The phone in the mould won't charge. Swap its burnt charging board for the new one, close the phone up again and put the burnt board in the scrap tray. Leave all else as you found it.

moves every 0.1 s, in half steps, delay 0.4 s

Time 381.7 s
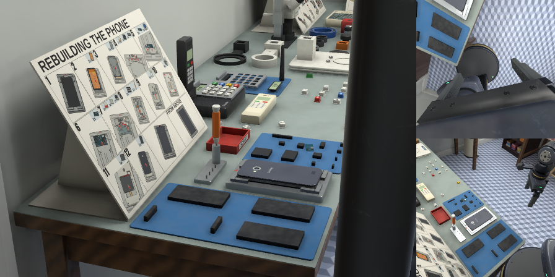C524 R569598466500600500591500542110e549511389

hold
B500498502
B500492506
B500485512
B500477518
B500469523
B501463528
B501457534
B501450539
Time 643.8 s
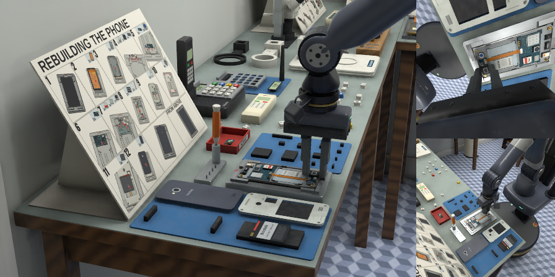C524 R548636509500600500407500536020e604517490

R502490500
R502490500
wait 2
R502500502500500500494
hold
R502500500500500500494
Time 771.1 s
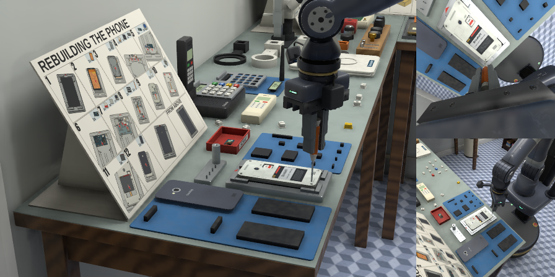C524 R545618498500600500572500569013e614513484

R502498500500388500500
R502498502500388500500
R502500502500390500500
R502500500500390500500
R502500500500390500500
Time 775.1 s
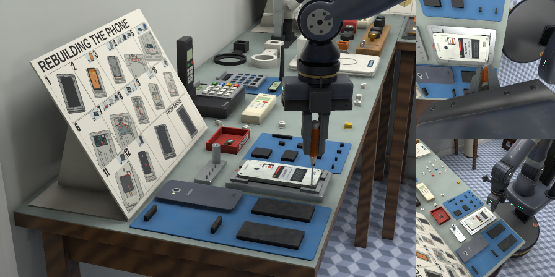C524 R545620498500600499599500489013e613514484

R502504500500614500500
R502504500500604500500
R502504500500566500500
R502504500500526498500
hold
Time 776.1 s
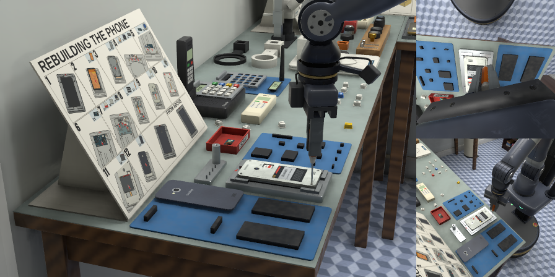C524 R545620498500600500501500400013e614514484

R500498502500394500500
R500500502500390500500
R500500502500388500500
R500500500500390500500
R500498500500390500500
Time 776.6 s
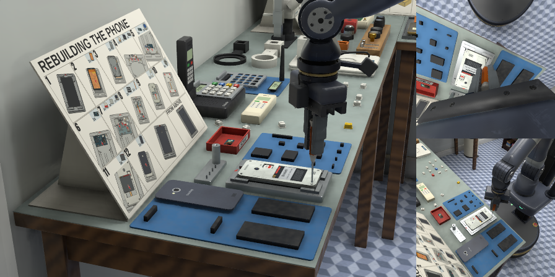C524 R545619498500600500543500410013e614513484

R502498500500388500500
R502500502500388500500
R500500500500390500500
R500500500500390500500
R500500500500388500500
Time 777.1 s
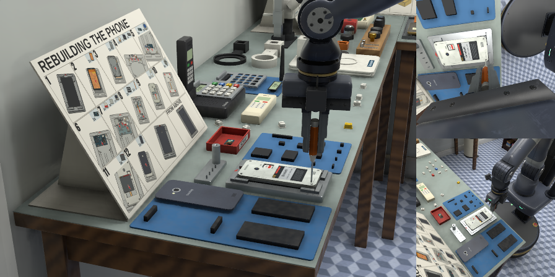C524 R545619498500600500600500492013e614513484

R502500500500390500500
R502498500500390500500
R502498500502388500500
R500500502502388500500
R500500502500390500500
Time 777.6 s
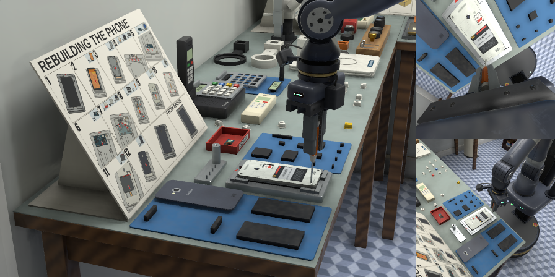C524 R545619498500600500557500582013e614513484

R500500502500388500500
R502498500500388500500
R502498498500388500500
R502498500500390500500
R500500502500390500500
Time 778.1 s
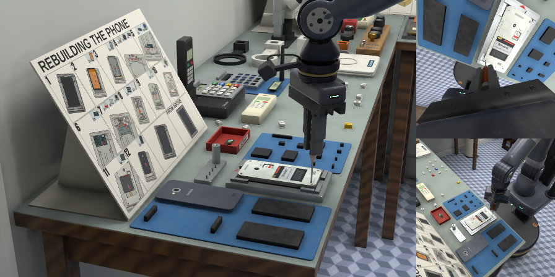C524 R545619498500600500457500590013e614513484

R500500502500390500500
R502500500500388500500
R502498500500388502500
R502498500500390502500
R502498502500388500500
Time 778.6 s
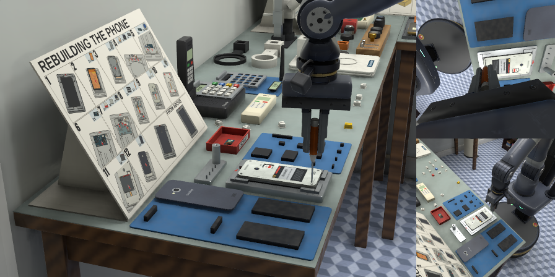C524 R545619498500600500400500509013e614513484

R502500502500396500500
R500506502500436500500
R500510502500484500500
R502506500500544500500
R502506500500588500500
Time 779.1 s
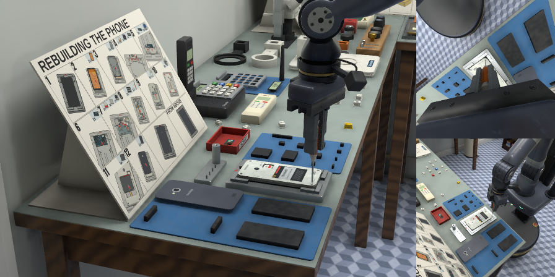C524 R545619498500600500442500418013e614513484

R502506500500608500500
R500504500500612500500
R500506500500614500500
R500506500498612500500
R500506500498614500500
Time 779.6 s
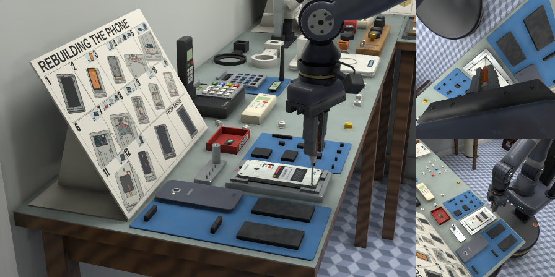C524 R545619498500600500425500434013e614513484

R500506500500614500500
R500506500500614500500
R500506500498614500500
R500506500498612500500
R500506500500612500500
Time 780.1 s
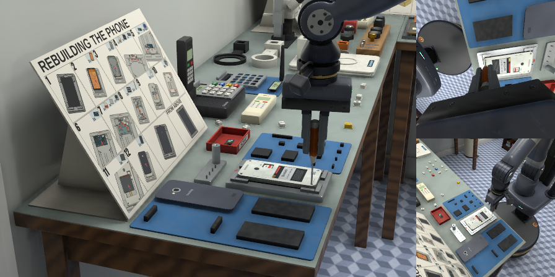C524 R545619498500600500405500532013e613514484

R500506500500614500500
R500506502498614502500
R500506502498614502500
R500506502500612502500
R500506502500612500500
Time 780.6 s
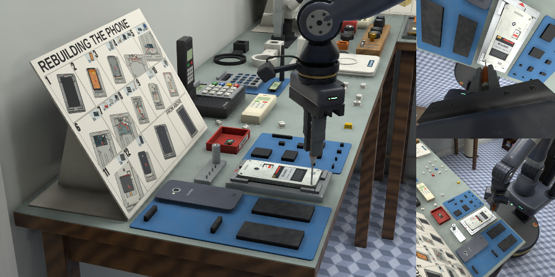C524 R545619498500600501481499598013e613514484

R500506502500614500500
R500506502500614500500
R500506502500612502500
R500506502500614502500
R500506502502614500500
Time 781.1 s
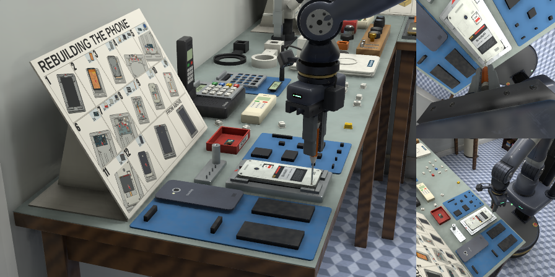C524 R545620498500600500575500566013e613514484

R500506500502614500500
R500506500500614502500
R502506502500614502500
R502506502500614500500
R502506502500612500500
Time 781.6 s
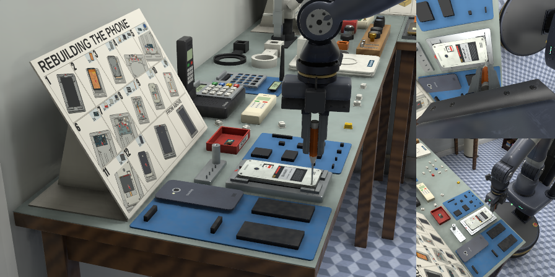C524 R545620498501600500595499468013e613514484

R502506502500604500500
R502506502500566500500
R502506500502526500500
hold
hold
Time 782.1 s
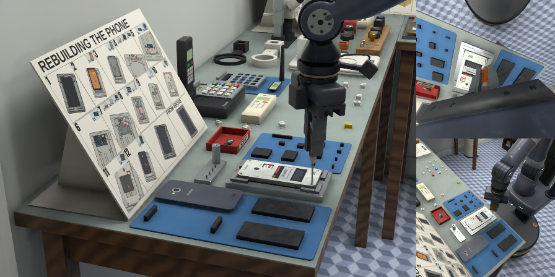C524 R545620498500600499521500402013e614514484

hold
R502500502
R502494502500494498500
R502494502500456498500
R500496500500414500500
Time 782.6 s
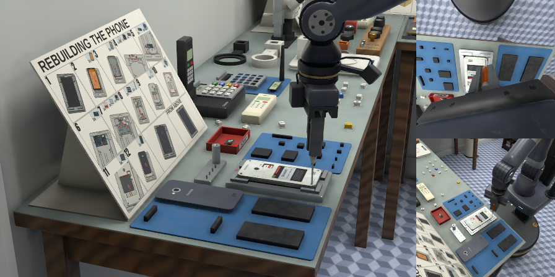C524 R545620498499600500501500400013e614513484

R500498500500394500500
R502500500500388500500
R500500502500388500500
R500500502500388500500
R500500502500390500500
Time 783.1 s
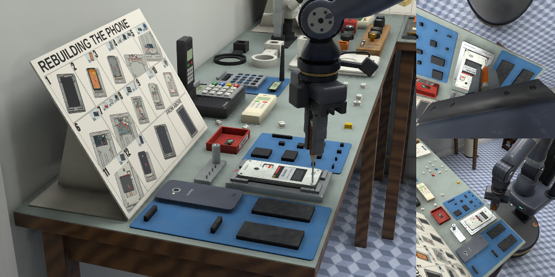C524 R545619498500600500543500410013e614513484

R500500500500388500500
R500500500500388500500
R500500500500388500500
R500498502500390498500
R500498502500390498500
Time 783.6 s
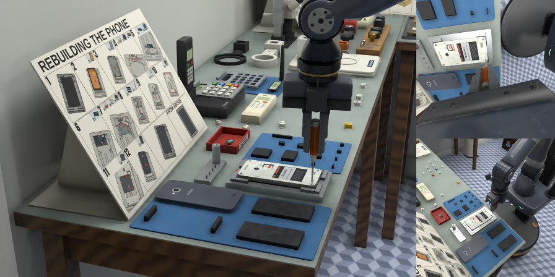C524 R545619498500600500600500492013e614513484

R500500500500390500500
R500500500500388500500
R502498500500388500500
R502500500500390500500
R502500500500390500500
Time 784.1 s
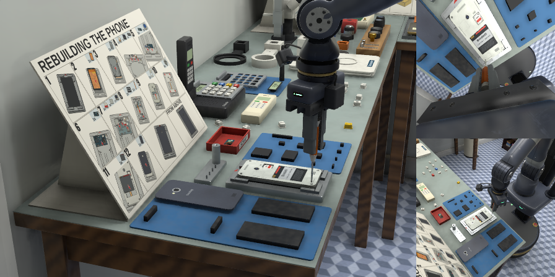C524 R545619498500600500557500582013e614514484

R502500502500388500500
R502498500500388500500
R500498500500390500500
R500498500500390500500
R500500500500388500500
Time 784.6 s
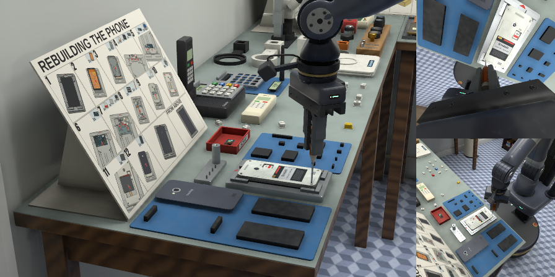C524 R545619498500600500457500590013e614514484

R502500500500388500500
R502500500500390500500
R502498502500388500500
R500498502500388502500
R500500502500390502500
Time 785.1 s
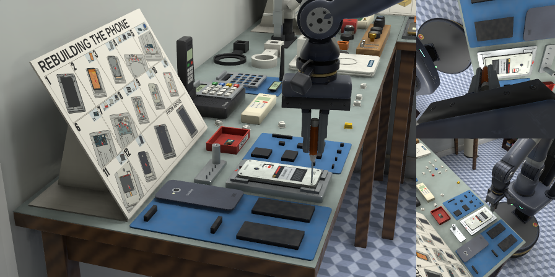C524 R545619498500600500400500508013e614514484

R502502502500398500500
R502506500500434500500
R502508500500484500500
R502506500500542500500
R502506500498588500500
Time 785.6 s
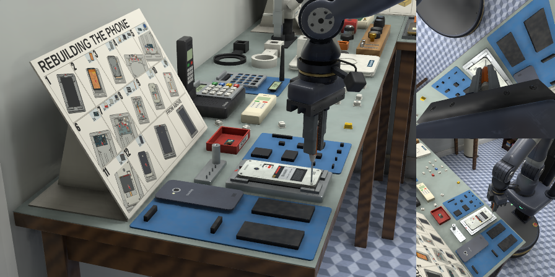C524 R545619498499600500442500418013e614513484

R502506500498610500500
R502504500498614498500
R500506500500614498500
R500506500500616498500
R502506500498614500500
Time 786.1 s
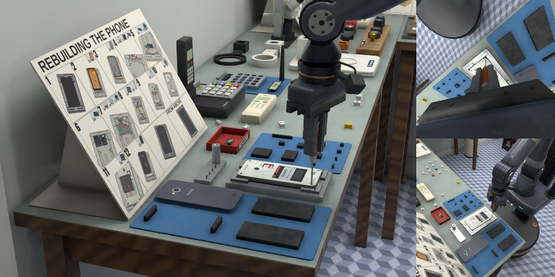C524 R545620498499600500425499434013e614513484

R502506500498612500500
R502506500498612500500
R500506500500612500500
R500506500500614500500
R500506500498616500500
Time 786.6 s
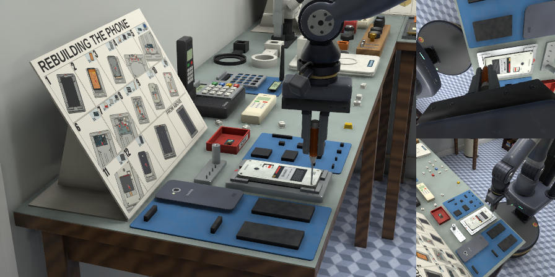C524 R545620498499600500405499533013e614514484

R500506502498614500500
R500506502498614500500
R500506502500612500500
R500506500500612500500
R500506500500614502500
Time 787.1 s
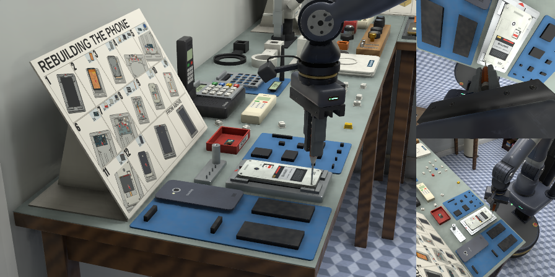C524 R545620498500600501481499598013e613514484

R500506502500614502500
R500506502500614502500
R500506502500614500500
R500506502500614500500
R500506502500614500500
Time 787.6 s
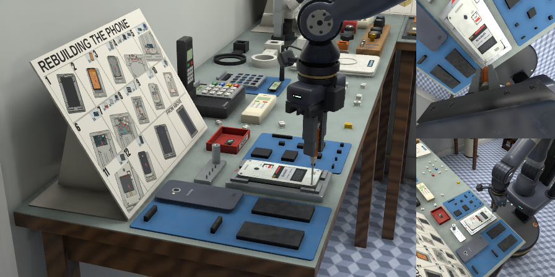C524 R545620498500600500575500566013e613514484

R500506502500612502500
R502506502502614502500
R502504502502614500500
R502504502500614500500
R502504502500612500500
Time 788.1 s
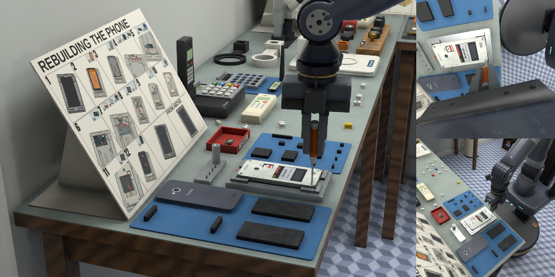C524 R545620498500600499595500468013e613514484

R502504502500604500500
R500504500500566498500
R500504500502528498500
hold
R502504502
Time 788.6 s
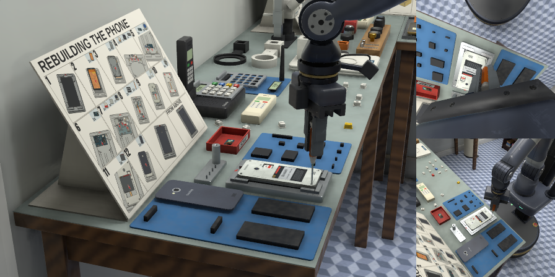C524 R545620498499600500521500402013e614514484

hold
R502500502
R502494502500492500500
R500494502500454500500
R500496502500414500500
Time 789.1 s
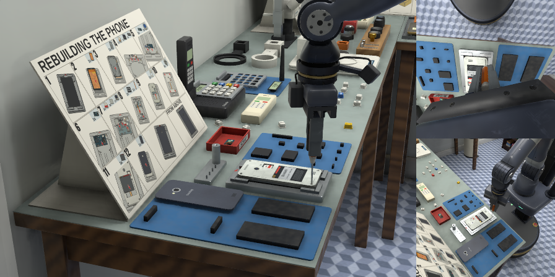C524 R545620498500600500500500400013e613514484

R500500502500394500500
R502500500500390500500
R502500500500388500500
R500498500500388500500
R500498500500390500500
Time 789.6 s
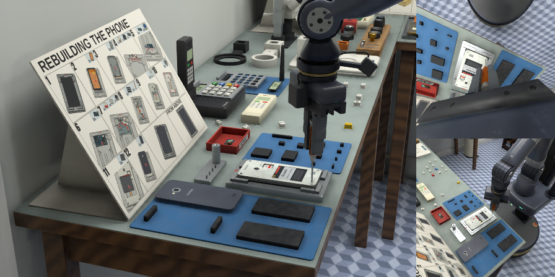C524 R545619498500600500543500410013e614514484

R502498500500390500500
R502500500500388500500
R500500502500388500500
R500500502500390500500
R500500500500388500500
